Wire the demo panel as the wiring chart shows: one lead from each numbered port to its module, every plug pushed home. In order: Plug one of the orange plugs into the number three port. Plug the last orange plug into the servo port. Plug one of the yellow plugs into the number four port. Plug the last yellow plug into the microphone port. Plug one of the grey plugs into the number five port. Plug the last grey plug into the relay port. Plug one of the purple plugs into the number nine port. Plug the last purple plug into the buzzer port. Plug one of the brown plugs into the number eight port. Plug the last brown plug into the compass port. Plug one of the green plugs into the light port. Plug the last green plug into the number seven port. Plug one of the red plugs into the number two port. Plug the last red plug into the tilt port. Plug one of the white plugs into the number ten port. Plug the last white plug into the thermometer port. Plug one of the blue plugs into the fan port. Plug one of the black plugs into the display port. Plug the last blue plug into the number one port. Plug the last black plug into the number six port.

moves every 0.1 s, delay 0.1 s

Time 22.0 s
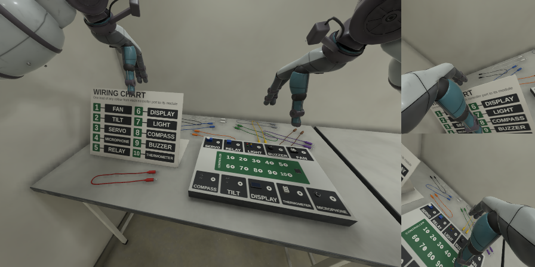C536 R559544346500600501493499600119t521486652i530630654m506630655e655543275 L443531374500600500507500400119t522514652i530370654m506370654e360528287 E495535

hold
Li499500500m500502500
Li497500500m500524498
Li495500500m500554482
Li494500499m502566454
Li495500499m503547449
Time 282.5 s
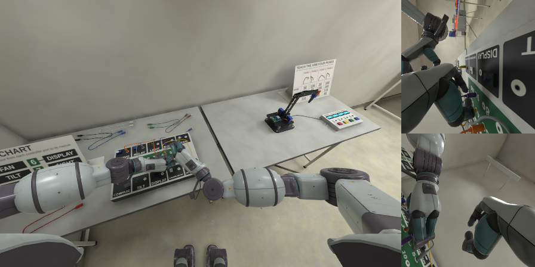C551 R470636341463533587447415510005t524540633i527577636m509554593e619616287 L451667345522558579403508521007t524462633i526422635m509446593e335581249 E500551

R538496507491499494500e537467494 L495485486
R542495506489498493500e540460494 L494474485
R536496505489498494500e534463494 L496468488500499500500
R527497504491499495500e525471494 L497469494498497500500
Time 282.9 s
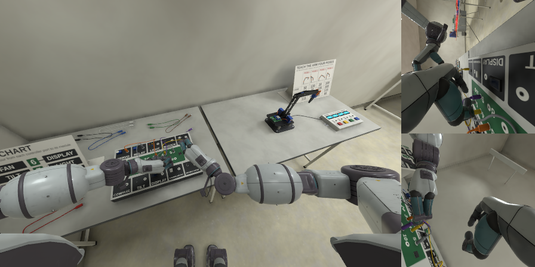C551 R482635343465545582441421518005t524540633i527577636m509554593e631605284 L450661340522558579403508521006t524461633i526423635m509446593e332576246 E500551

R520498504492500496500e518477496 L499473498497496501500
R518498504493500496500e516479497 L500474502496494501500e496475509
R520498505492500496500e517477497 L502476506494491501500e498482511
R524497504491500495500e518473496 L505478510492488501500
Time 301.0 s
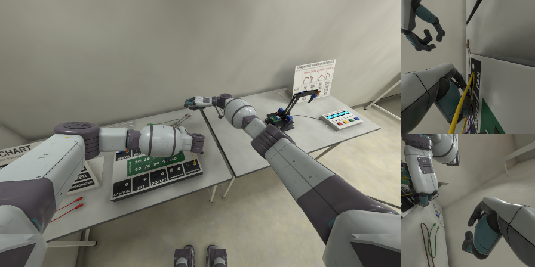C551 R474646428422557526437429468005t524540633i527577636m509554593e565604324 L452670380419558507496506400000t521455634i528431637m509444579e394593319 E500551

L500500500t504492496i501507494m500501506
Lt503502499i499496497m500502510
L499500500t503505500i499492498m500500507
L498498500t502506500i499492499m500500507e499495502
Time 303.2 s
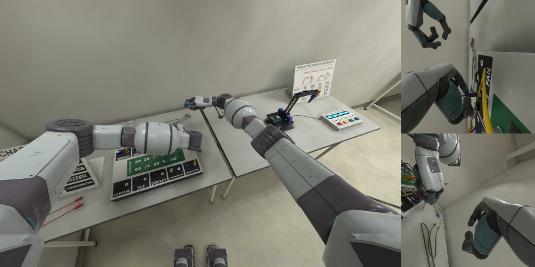C551 R474646428422557526437429468005t524540633i527577636m509554593e565604324 L450665380419559508495507400000t524456634i527429636m509446593e391589319 E500551

Lt501489495i502510495m500501496
Lt502486493i503514493
Lm500500496
Lt503488494m500500496
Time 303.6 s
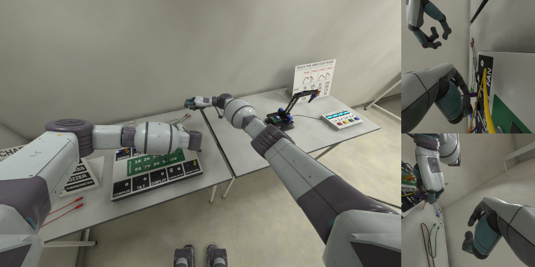C551 R474646428422557526437429468005t524540633i527577636m509554593e565604324 L450665380419559508495507400000t523453632i528433634m509446589e391589319 E500551

Li501512494m500500496
Lt503487494i501512493m500500496
L500503499i501513493m500500496
L500505499t502486493
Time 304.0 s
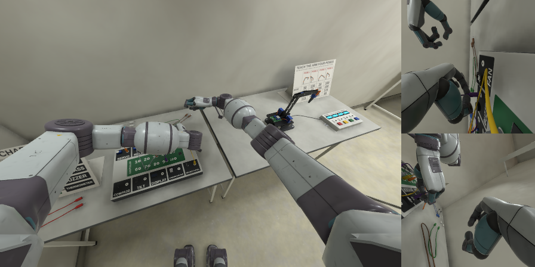C551 R474646428422557526437429468005t524540633i527577636m509554593e565604324 L450665381420559508496508400000t524452632i531432634m509446584e391589319 E500551

L500507499i499514492m500499498
L500507500
L500510499t504485493i503515492m500499498
L500512498
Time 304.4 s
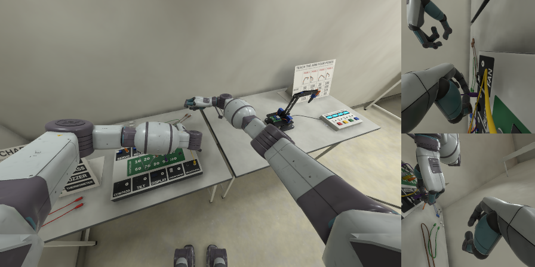C551 R474646428422557526437429468005t524540633i527577636m509554593e565604324 L450665381420559508496508400000t523452632i531433634m509445581e391589320 E500551

L500513498
L498513499
L498514499
L498515499m500499499
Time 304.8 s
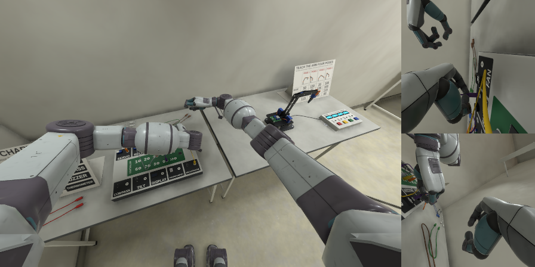C551 R474646428422557526437429468005t524540633i527577636m509554593e565604324 L450666382420560508496508400000t521451631i528433634m509445580e391590320 E500551

L498516499
hold
L498516499
L498515499
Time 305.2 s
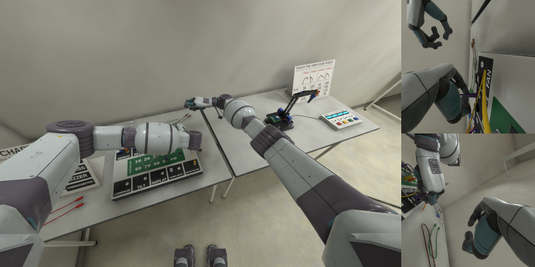C551 R474646428422557526437429468005t524540633i527577636m509554593e564604325 L450666382421560509496509400000t520451631i528433634m509444579e391590320 E500551

L498512499
L498511499
hold
hold
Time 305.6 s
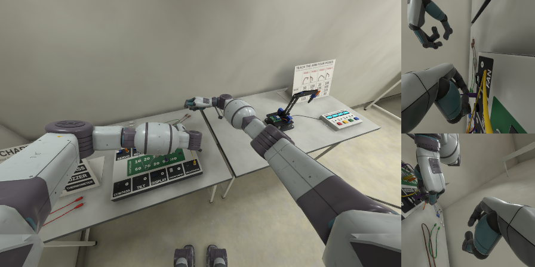C551 R474646428422557526437429468005t524540633i527577636m509554593e565604324 L450666381421560509496509400000t520451631i528433633m509444579e391590319 E500551

hold
L498511499
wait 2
L498510498
L497509498
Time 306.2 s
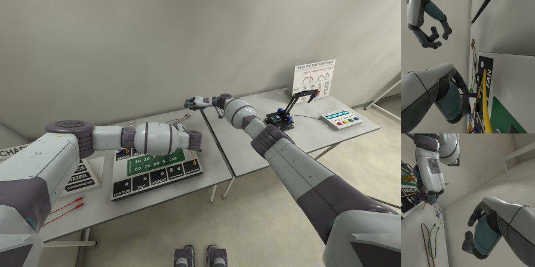C551 R474646428422557526437429468005t524540633i527577636m509554593e565604324 L450665381420560509496509400000t520451631i528433633m509444579e391590319 E500551

L497509497
L497510497
L497511497
L497512497e502501501
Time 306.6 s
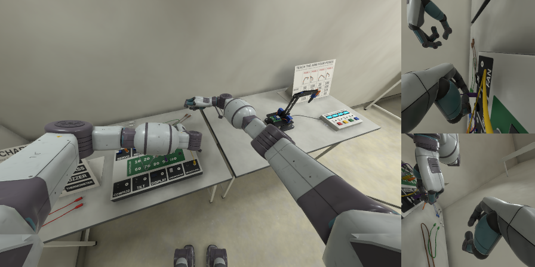C551 R474646428422557526437429468005t524540633i527577636m509554593e565604324 L450665381420560509496509400000t521450631i528433634m509444579e390590319 E500551

L496513497
L496514497
L497514497
hold
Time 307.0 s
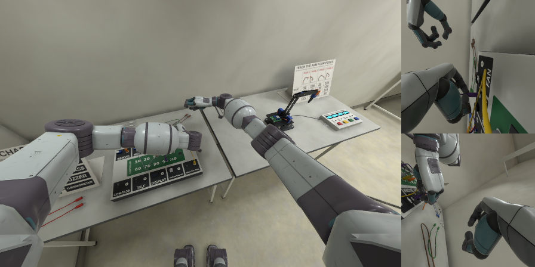C551 R474646428422557527437429468005t524540633i527577636m509554593e565604324 L450665381420560509496509400000t521450631i528433633m509444579e390589319 E500551

L497513497
L498511498
L498510498
hold
L498510498
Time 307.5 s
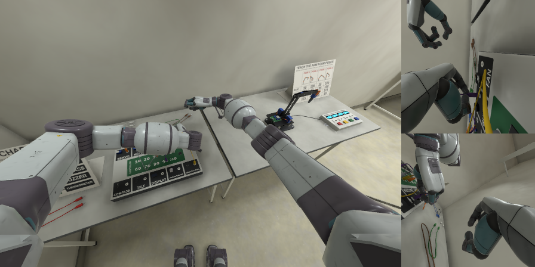C551 R474646428422557526437429468005t524540633i527577636m509554593e565604324 L450665381420560509496509400000t521450631i528433633m509444579e391589319 E500551

hold
hold
L498508498
L498505498
L498503498
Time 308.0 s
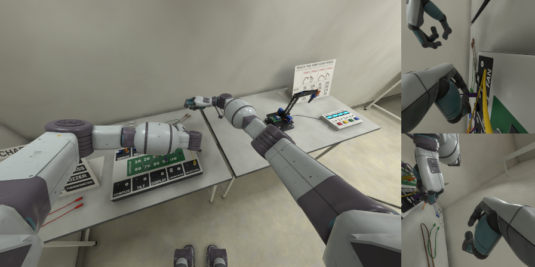C551 R474646428422557526437429468005t524540633i527577636m509554593e565604324 L450665381420560509496508400000t521450631i528433634m509444579e391589319 E500551

L497502497
L497502497
L497502497
L498503497
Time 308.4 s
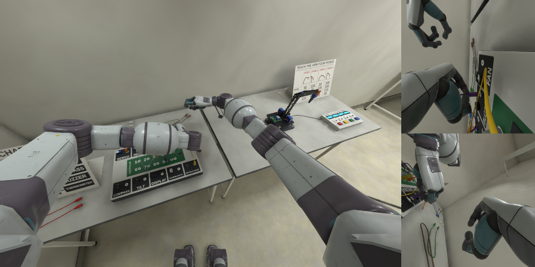C551 R474645428422557527437429468005t524540633i527577636m509554593e566604323 L449665380420559508495508400000t521451631i528433634m509444579e390589319 E500551

Lt505485492i503516491
hold
hold
hold
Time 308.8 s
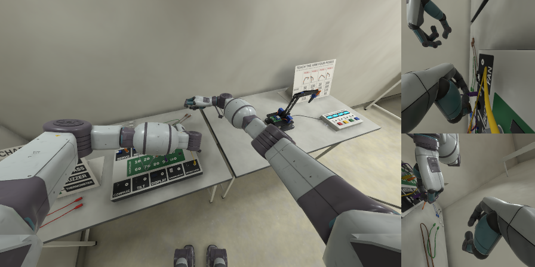C551 R474645428422557527437429468005t524540633i527577636m509554593e566604323 L449665380420559508496508400000t522450631i528434634m509444579e390589319 E500551

L499505498
L498506498
L498507498
L498508498
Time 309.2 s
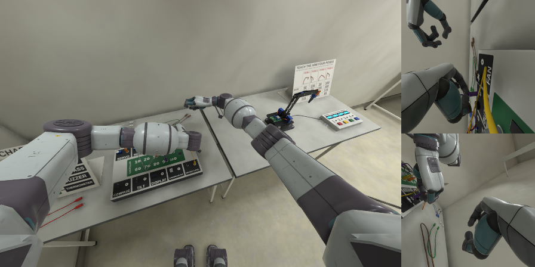C551 R474646428422557526437429468005t524540633i527577636m509554593e565604324 L449665380420559508496508400000t522450631i529434634m509444579e390589319 E500551

L499509497
L498509497
L498510497
L498508499
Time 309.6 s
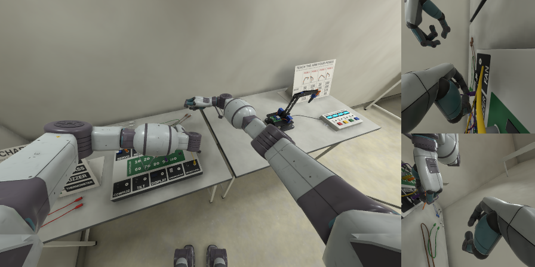C551 R474646428422557526437429468005t524540633i527577636m509554593e565604324 L449666380420559508496508400000t521450631i529434634m509444579e390590318 E500551

L499509498
L499510498
hold
hold
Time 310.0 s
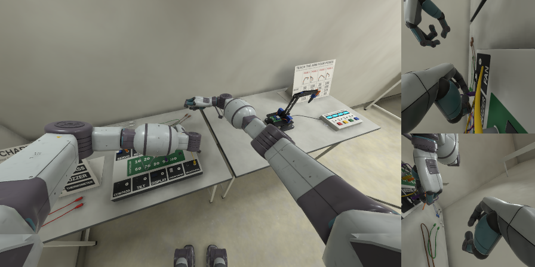C551 R474646428422557526437429468005t524540633i527577636m509554593e565604324 L449667380420559508496509400000t521450631i529434634m509444579e390590319 E500551

L499508498
R500501502 L500505498
L500504498
L500504498
